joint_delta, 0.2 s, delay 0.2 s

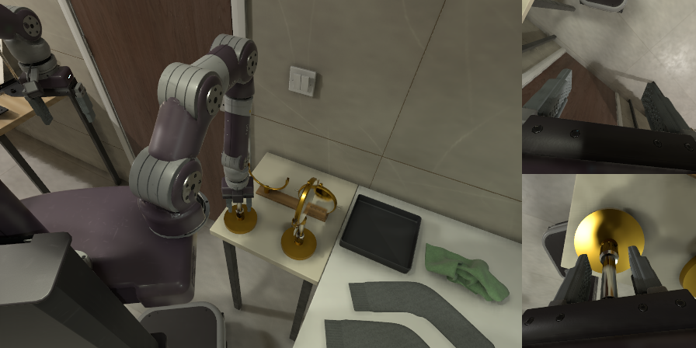R joints 30 46 36 112 1 -13 153, 274 -313 75, 0 0 -100, -6 -100 0, 51. L joints -19 -10 26 108 0 55 19, 337 93 419, 0 0 -100, 0 100 0, 94. Torso joints 846. Base. Camera -332 -322 891, 67 -7 -74, -10 -100 0

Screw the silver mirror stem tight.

R478476457484477584434500 L500500500500500500500500
